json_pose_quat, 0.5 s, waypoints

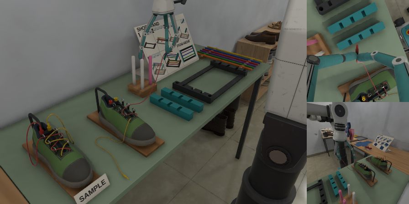R 491 -257 1077, -6 -10 -99, -49 87 -6, 67, tips 0 -8 200, 3 2 198, -93 53 195. Camera -10 487 1419, 51 -67 -54, -80 -61 1
{"arm": {"position": [0.491, -0.257, 1.077], "rotation": [0.041, 0.251, -0.966, 0.042], "gripper": 0.067, "thumb": [0.000, -0.008, 0.200], "index": [0.003, 0.002, 0.198], "middle": [-0.093, 0.053, 0.195]}}

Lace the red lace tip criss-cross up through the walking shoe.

{"arm": {"position": [0.513, -0.195, 1.048], "rotation": [0.018, 0.118, -0.993, 0.015], "gripper": 0.065, "thumb": [0.000, -0.005, 0.199], "index": [-0.003, -0.004, 0.194]}}
